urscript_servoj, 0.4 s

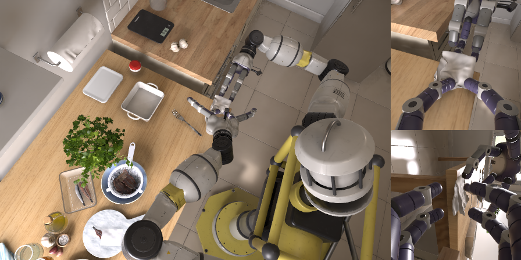R joints 145 115 -143 111 141 -82 -81, 431 -499 15, 9 95 -31, 3 31 95, 52, tips 30 -39 234, 29 39 234, -29 39 234, -29 -39 234. L joints 97 0 -101 116 -146 38 -18, 436 -394 44, 19 -84 -50, -98 -22 0, 202, tips 29 158 208, 29 -164 206, -29 -12 234, -29 30 234. Torso joints 523. Camera 462 322 1295, 4 -40 -91, -93 -35 11
servoj([2.5246, 2.0090, -2.4992, 1.9418, 2.4673, -1.4294, -1.4127]) # right
rq_move(189) # right
set_thumb([0.030, -0.039, 0.234]) # right
set_index([0.029, 0.039, 0.234]) # right
set_middle([-0.029, 0.039, 0.234]) # right
set_ring([-0.029, -0.039, 0.234]) # right
servoj([1.6983, 0.0087, -1.7624, 2.0226, -2.5455, 0.6708, -0.3223]) # left
rq_move(0) # left
set_thumb([0.029, 0.158, 0.208]) # left
set_index([0.029, -0.164, 0.206]) # left
set_middle([-0.029, -0.012, 0.234]) # left
set_ring([-0.029, 0.030, 0.234]) # left
set_torso([0.523])

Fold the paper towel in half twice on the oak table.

servoj([2.5337, 2.0068, -2.5269, 2.0066, 2.4536, -1.3618, -1.3828]) # right
servoj([1.6973, 0.0001, -1.7613, 2.0152, -2.5454, 0.6729, -0.3213]) # left
set_middle([-0.029, -0.013, 0.234]) # left
set_ring([-0.029, 0.032, 0.235]) # left
set_torso([0.521])
